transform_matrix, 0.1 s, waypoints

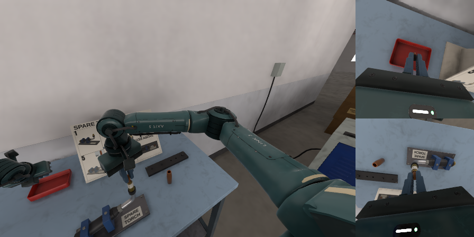R 423 19 209, 0 1 -100, -49 87 1, 8. L 672 386 102, 62 14 -77, 24 -97 1, 8. Base. Camera 113 -35 572, 82 -34 -46, -39 -92 0
right matrix: -0.873 -0.487 -0.005 0.423 -0.487 0.873 0.008 0.019 0.000 0.009 -1.000 0.209; gripper: 0.008
left matrix: 0.745 0.239 0.624 0.672 0.191 -0.971 0.143 0.386 0.640 0.013 -0.769 0.102; gripper: 0.008
base: 0.000 0.000 0.000

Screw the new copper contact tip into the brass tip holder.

right matrix: -0.924 0.382 -0.009 0.423 0.382 0.924 0.008 0.019 0.011 0.004 -1.000 0.208; gripper: 0.000
left matrix: 0.745 0.244 0.621 0.673 0.199 -0.970 0.143 0.387 0.637 0.016 -0.771 0.101; gripper: 0.006
base: -0.001 0.000 0.000
